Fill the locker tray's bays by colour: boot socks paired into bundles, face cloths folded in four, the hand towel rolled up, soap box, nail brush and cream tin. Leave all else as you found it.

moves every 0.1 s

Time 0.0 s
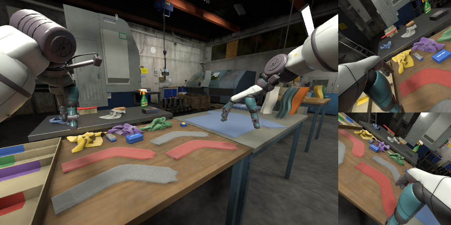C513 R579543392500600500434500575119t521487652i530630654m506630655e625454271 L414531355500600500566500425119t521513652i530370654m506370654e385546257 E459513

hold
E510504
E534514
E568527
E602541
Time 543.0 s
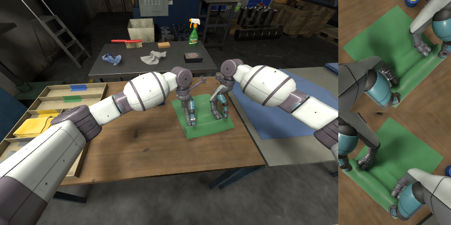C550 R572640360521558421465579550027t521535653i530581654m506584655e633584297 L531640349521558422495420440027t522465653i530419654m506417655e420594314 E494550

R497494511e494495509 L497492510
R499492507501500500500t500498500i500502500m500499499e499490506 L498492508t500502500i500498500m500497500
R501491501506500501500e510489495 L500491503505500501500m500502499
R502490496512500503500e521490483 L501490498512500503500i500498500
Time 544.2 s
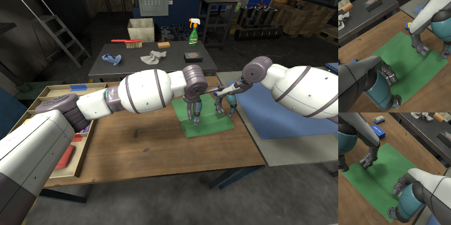C551 R573631357511591461457540581040t521528653i530588654m506589655e656571273 L532631346511591460502460408041t521473653i530411655m506411654e414583317 E494550

R503501489517500505500t500498500 L502502490517500505500e503495503
R503503490517500505500 L503503490517500505500e505496503
R504505490517501506500 L503504489517500505500e508497504
R504506489518500506500 L504505489517500505500
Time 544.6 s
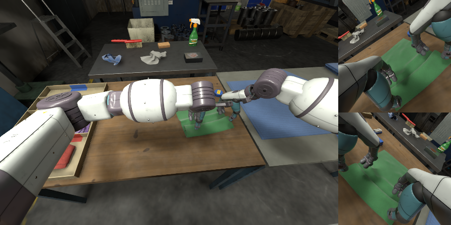C551 R574631354505599484455517588043t522526653i530590654m506590655e664563258 L532632343505599484505483402044t521474653i530410655m506410654e415581318 E494550

R504508490518500505500 L504507489518500505500
R503509490518500505500 L503508489517500505500
R502509492515500505500 L502509491515500505500
R502508493511500504500 L502508494511500504500
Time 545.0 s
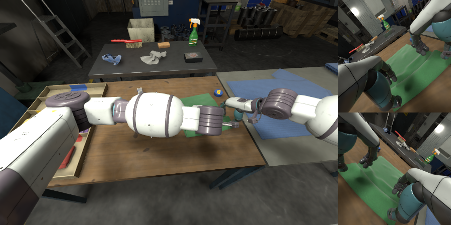C550 R575634351498600508455492589043t522526653i530590654m506590655e669553247 L533634340498600507505507400044t521474653i530410655m506410654e420582319 E494550

R501506496507500502500 L501506497506500502500
R500503498503500501500
hold
L500500500
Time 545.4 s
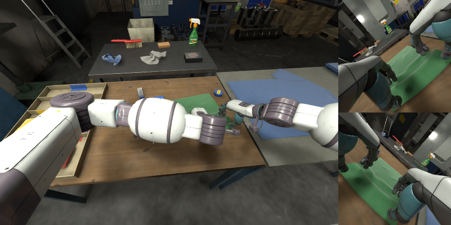C551 R575635350496599514455486588043t522526653i530590654m506590655e670551245 L533636339497599513505513401044t521474653i530410655m506410654e422583319 E494550

hold
R501501499t500502500i500498500m500498500 L501501499t500498500i500503500m500502500e501497501
R502503497499500500500t500504500m500499500 L501503496t501496500i500502500m500501500
R502505494t500501500i500500501 L502505494t500500501i500501500
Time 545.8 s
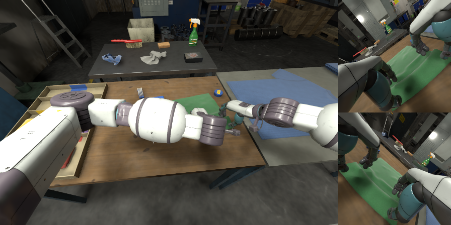C551 R575636350496599513455487588040t522528653i530588654m506589655e670551245 L533636339497599512505513401041t521472653i530411655m506411654e422582320 E494550

R501507492498500500500t500503500i500498500m500497500 L502507492499501500500t500498500i500502500m500503500
R501507492498500499500t500504500i500495500m500495500 L502507493t500496500i500505500m500505500
R502507492498500499500m500495500 L502507493498500500500m500505500
R502506493t500506499i500495499m500498499 L502506495t500496500i500502500m500501500
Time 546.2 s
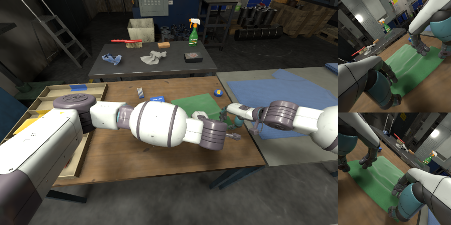C550 R576639346497599511455489589032t522532653i530584655m506584655e670550244 L534639335497599511504511401033t521469653i530416655m506415654e423585319 E494550

R501503496499500500500t500499500i500499500m500499500 L501503497t500501500m500501500
R500501499t499500500i500499500 Lt500501500i500501500
Rt500505499i500496499m500497500 Lt500493499i500506499m500503499
Rt500499500i500501500m499500500 Lt500498500i500501500m500501500
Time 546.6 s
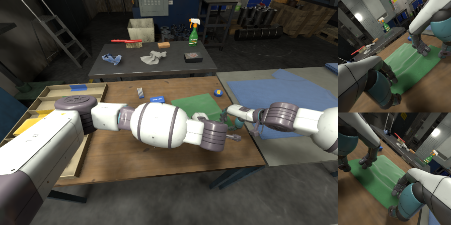C550 R576640345497599510455490589028t521534653i530582654m506583654e670550244 L534640335497599510505510401030t521467653i530418654m506417654e423585319 E494550

Rt500499500i500501500m500501500 Lt500500501i500499500
R500503500t500497501m500501500 L500503500t500503501
R500506501 L500507500
R500509501 L500509500
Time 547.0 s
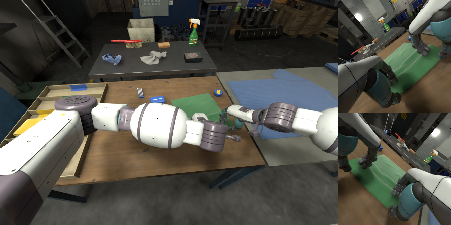C550 R576641346497599510455490589030t521532653i530583654m506583654e670551244 L534641335497599510505510401030t521467654i530417654m506417654e423586318 E494550

R500509500 L501509500500500499500e499502499
R499509499 L501509500
R499509499 L501509499
R500507499 L501506499
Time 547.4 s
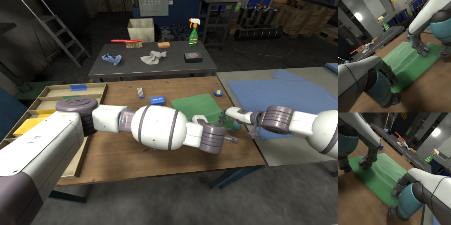C550 R576644345497599510455490589030t521532653i530583654m506583654e669553245 L535645335497599510505510401030t521467654i530417654m506417654e423587318 E494550

hold
hold
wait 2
R500501501 L500501500
R500502501 L500502500
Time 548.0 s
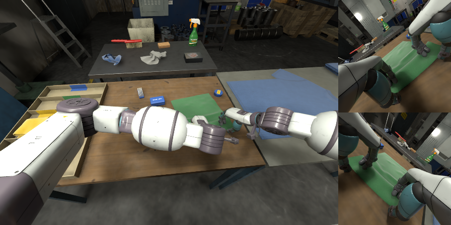C550 R576645345497599510455490589030t521532653i530583654m506583654e669553245 L535645334498599510505510401030t521467654i530417654m506417654e423588318 E494550

hold
R500502500i500501501 L500502500
L500502500
Rt500503500i500499500m500498500 L500502501t500498499i500502500m500502500
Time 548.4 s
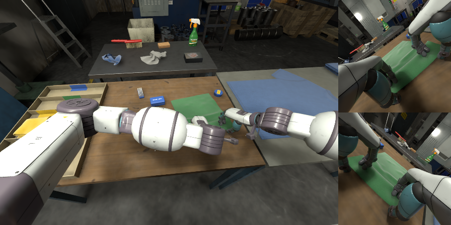C550 R576646346497599510455490589030t521532653i530583655m506583654e669554245 L535646334497599510505510401030t521467654i530417654m506417654e423588317 E494550

R500501501t500504499m500499500 L500502502t500495499i500501500m500501500
R499502502t500501500i500499500 Lt500498500i500499500
R499501502t500502500i500497500m500497500 L500501502t500498500i500502500m500503500
R499501502t500504500m500499500 Lt500497500i500504500m500505500
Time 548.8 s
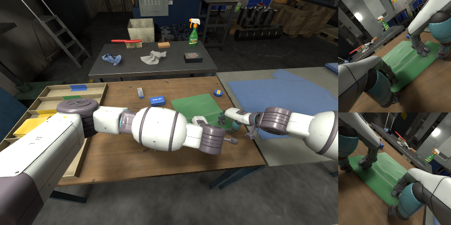C550 R576646346497599510455490589025t522535653i530581654m506581654e669554245 L535646335497599510505511401025t522464653i530418654m506419654e423588317 E494550

R499501502t500499500i500500501 L500501503
R499501502t500502500i500497500m500498500 L500501503t500496500i500504500m500505500
Rt500504500i500495500m500496501 Lt500497500i500504500
R499501502t500504500i500495500 L499501502t500497500i500504500m500504500
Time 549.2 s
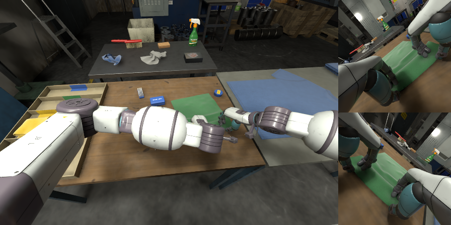C550 R575646347497599510455490589019t522538653i530577655m506578654e669555245 L535646336498599510505511401016t522460653i530423654m506424654e423588317 E494550

Rt500504500i500495500m500496500 L499502502t500497500i500504500
R500501502t500504500i500495500m500495500 L500502503t500493498i500504499m500503499
R500502502m500495500 L500501502t501482494i500511496m501506497
R499502502t499504500i500494499m500495500 L500501502t502474490i499516493m501509496
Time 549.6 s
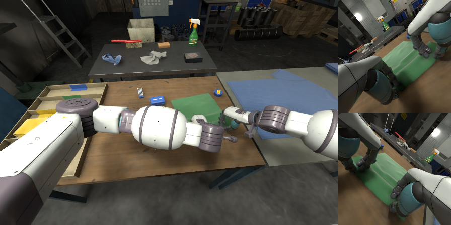C550 R575646348497599510455489589009t522543653i530572655m506573655e669556246 L535646337498599510505511401003t522452651i530429653m506428653e423588318 E494550

Rt499504500i500493500m500495500 L499502502i499514495
R500501501t500504500m500495500
Rt500505500i500493500m500494500 L499501502m500504499
Rt500505500i500493499m500494500 Li500514495m500505499
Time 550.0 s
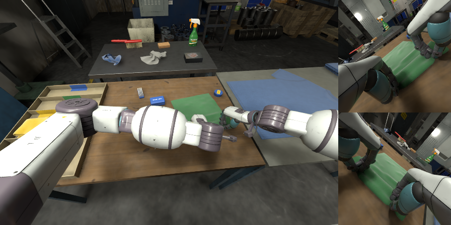C550 R575646348497599510455490589000t522546654i530566656m506567655e669556246 L535646337498599510505510401000t522450651i529430653m506432652e423588317 E494550

R500502500t500506500m500494500 L500502501t502480493
Rt500507499m500495499 Lt502480492m500505498
Rt499508499 Lt502479492i500515495m500505498
Rt501514495i499492497m500495497 Li500515494m500506498
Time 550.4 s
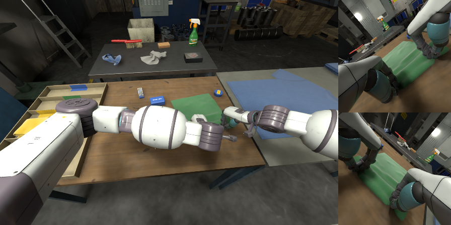C550 R575646348497599510455490589000t522549655i530561654m505563655e669556246 L535646337498599510505511401000t523450651i530431654m506433652e423588318 E494550

Rt502524491i499486494m501492496 Lt502479491
Rt503531486i499481491m501489494 Lt502478491i499516494m501506498
Rm501492496
hold
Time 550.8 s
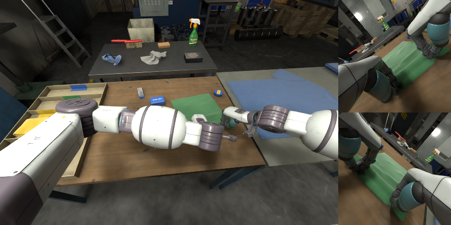C550 R575646348497599510455490589000t519553653i528561654m506557652e669556246 L535646337498599510505511401000t522450652i530432654m507434653e423588317 E494550

Rt505527488 Lt502477491m500506498
R500501501 Lm500506497
hold
Rt505526489i500481492m501496498
R501501501t504517493i500489495m500501499 L499502500t501485494i500511495m500504498
R502501500t502507498i501498499m500504501 L498502500t500497499i500503499m500498500
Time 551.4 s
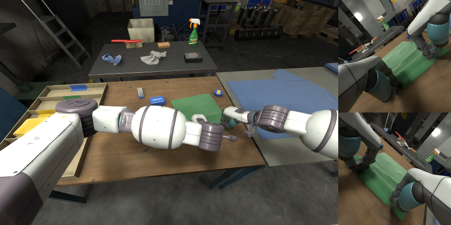C550 R575646348497599510455490589000t520553653i529562655m506558652e669556246 L535646337498599510505511401000t522450652i530431654m506434653e423588317 E494550

Rt501495500i500503499m499509502 L498502499t499509501i500494500m500491501
R502501499t501497500i501504500 L498501498t499507502i500497501m500494502
R502500498501500500500t501493501i500506500m500510503 L499499497501500501500t499510502i500494501m500491502
R503498497503500500500t501496501i500505500m500507502 L499495497502500501500t499505501
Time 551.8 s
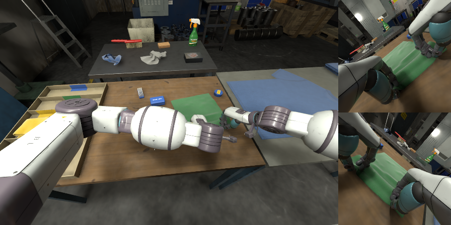C550 R576646347497599511455489589000t521548653i530568654m506568654e669555246 L534646336497599511505511401013t521459654i530426655m506425654e422588317 E494550

R504492495505500501500t501495500i500508499m500510501 L501490494504500502500t500505500i500492500m500491501
R504486493507500502500t500498500i500505500m500506500 L502486492506500502500t500500499i500497500m499497500
R503484492506500502500t500496500i500505501m500504500 L502485492506500502500t500502500i500498500m500499500
R501488493504499501500t500493500i500505501m500503500 L501488494505500501500t500505500i500497500m500498500e507494504
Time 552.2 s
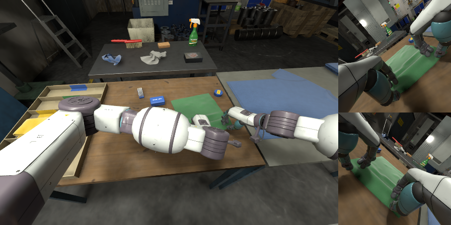C550 R577641345495598519455481587010t521544653i530575655m506575655e670548242 L535640334495598519504519402020t521461653i530421655m506420655e425587319 E494550

R500494497t500490500i500507500m500506499 Lt500509500i500493500m500494500e504495503
R499498499501500500500t500489500i500509500m500509500 Lt500510500i500491500m500492500
Rt500489500i500510500m500510500 Li500494500
Rt500492500m500508500
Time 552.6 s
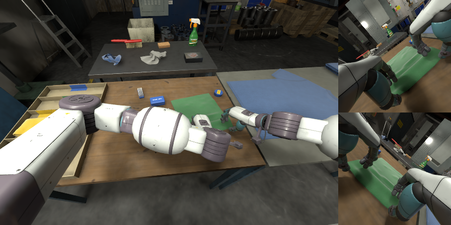C551 R577639344495598520455480587034t521531653i530586655m506586655e671546241 L535639333495598520504520402039t521471653i530412655m506413655e426585319 E494550

Ri500504500
hold
Lt502500500i500498500
L500500500t526488499i500486501m500490502
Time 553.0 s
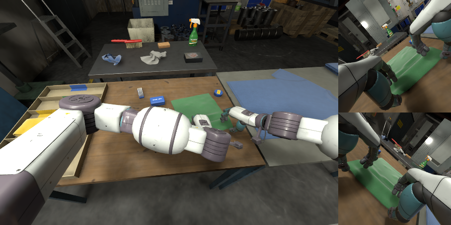C550 R577639344495598520455480587039t521528653i530588655m506589654e671546241 L535639333495598520504520402040t523472654i530410655m506412655e426585319 E494550

Lt555464487i503450493m500463504
Lt561440468i506429478m500424490
Lt536427450i506440472m500424478
Lt494432450i504464475m501448474
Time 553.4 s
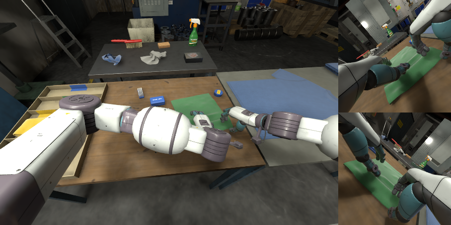C550 R577639344495598520455480587039t521528653i530588655m506589654e671546241 L535639333495598520504520402048t592401613i536336632m506330643e426585319 E494550

Lt482459468i502483485m501478484
Lt486484489i501490490m500488488
Lt493497499m500491491
Rt502500500i500502500 Lt497499501m500494494
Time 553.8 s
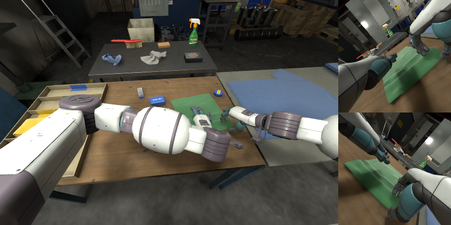C551 R577639344495598520455480587039t521528653i530588655m506589654e671546241 L535639333495598520504520402036t573373593i537323619m506311627e426585319 E494550

Rt526512500i501514501m500509503 Lt498499499
Rt555536488i503549493m500540504
Rt561560468i506571478m500569494
Rt536573450i506563471m501580473
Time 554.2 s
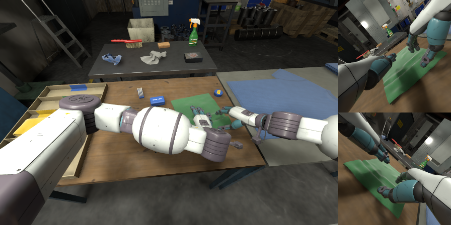C551 R577639344495598520455480587054t586574633i534650642m506646655e671546241 L535639333495598520504520402036t572372592i537322619m506310626e426585319 E494550

Rt493568449m501557469
Rt485539469i502513489
Rt490515488i501508492m500510490
Rt494505497i501506493m500504496
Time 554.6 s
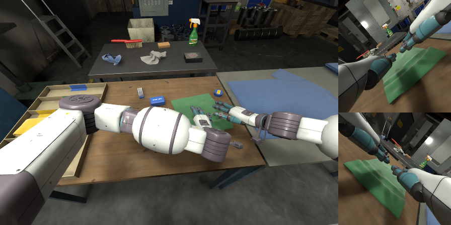C551 R577639344495598520455480587036t578625593i537675623m506688627e671546241 L535639333495598520504520402036t572372592i537322619m506310626e426585319 E494550

R501502500i500504495 L500501499500499500500
R504505497502502501500t499501500 L499505495502498501500
R506510494504503502500t501500500 L498509491505497501500
R508515491506504503500 L498514486507496501500
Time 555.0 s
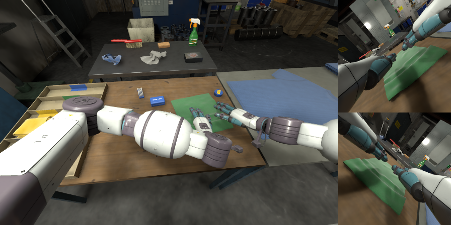C551 R578642343494597524458476587036t576627592i537677620m506690626e671545240 L534642331494597524507524403036t572372592i537322619m506310626e427587319 E494550

R509518489508505504500 L498516484509494501500
R508519488508505504500t498501500 L499519483509494501500e520508500
R507519488507505504500t497501500 L500520485507495501500e530479514
R505520489 L502520488504497501500e529474515
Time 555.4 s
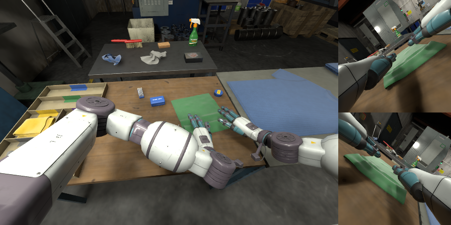C550 R581649339491594534466465587035t573628592i537677620m506690626e671544239 L534649325491594534514535407036t572372592i537322619m506310626e435588319 E494550

R504520489 L503519490e521488507
R502517490 L503518490e511505499
R501512492 L502513494
R500506495 L501506497
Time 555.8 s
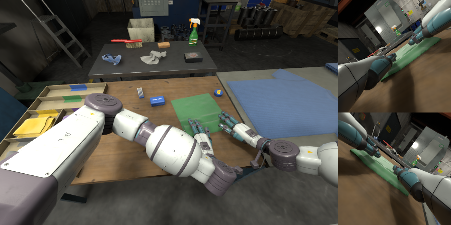C550 R582655335491593534466465587035t573628592i537677620m506690626e671546239 L535655322490593534514535408036t572372592i537322619m506310626e441587320 E494550

hold
hold
hold
hold
R500504500 L501504500
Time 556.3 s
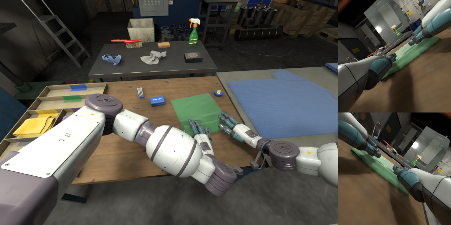C551 R582656335491594534466465587035t573628592i537677620m506690626e671546239 L535655322490593534514535407036t572372592i537322619m506310626e441587320 E494550

R499508499 L501507501
R499511499 L500510501501501500500
R499511501 L499510502
R498510505 L498510506
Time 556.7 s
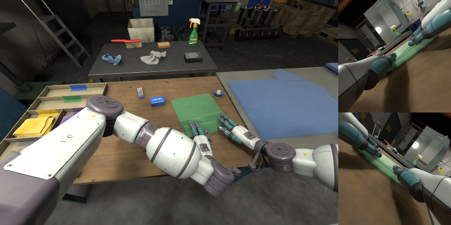C551 R582660335491594534466465587035t573628592i537677620m506690626e671550239 L535659323491593535513536408036t572372592i537322619m506310626e441589320 E494550

R497507510 L497507510e495497501
R497504513 L496503512e494494502
R496502512 L496501513e493494502
R496501512 L496501514e493495502
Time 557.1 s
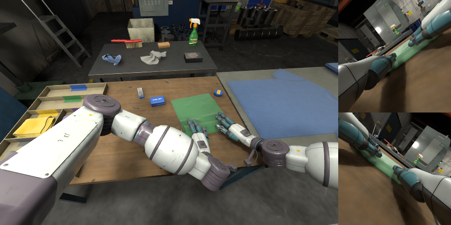C551 R580662340491594534466465587035t573628592i537677620m506690626e670555240 L533661328490593535513536408036t572372592i537322619m506310626e439587320 E494550

R497500512 L497501514e493495502
R497500513 L497501513e494495501
R497499514501500500500 L497500512e494495501
R496500514 L497500513e494495502
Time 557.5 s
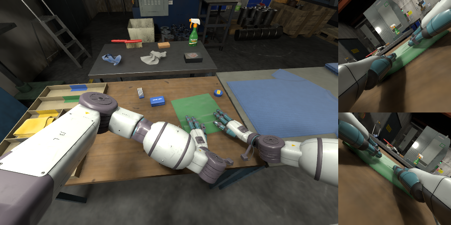C551 R579662345491593535466464587035t573628592i537677620m506690626e669559242 L532661333490593535513536408036t572372592i537322619m506310626e437586321 E494550

R496501513 L496501513e493496502
R496500513 L496501514e493495502
R496499513 L496500514e494495501
R496500511 L497500512e495496501
